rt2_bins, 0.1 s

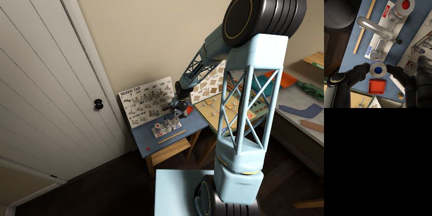R 594 102 135, 4 5 -100, 63 77 7, 34, tips 0 -30 175, 30 105 172, 0 27 178, -30 99 175. Base. Camera 17 205 906, 64 1 -77, 1 -100 0

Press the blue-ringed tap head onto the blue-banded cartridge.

0 128 128 126 128 128 128 222 128 128 128 128 128 128 128 128 128 128 128 128 128 128 128
